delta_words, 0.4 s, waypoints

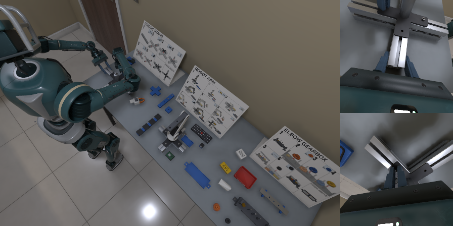R -288 1098 884, 0 100 0, 28 0 -96, 8. L -422 1135 934, 52 68 -52, -71 0 -71, 40. Base. Camera 1158, 5 89 45, 100 -5 0

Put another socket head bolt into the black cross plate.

R right 0 tipaway 0 open 15 L right 0 tipaway 0 close 12 B500500500
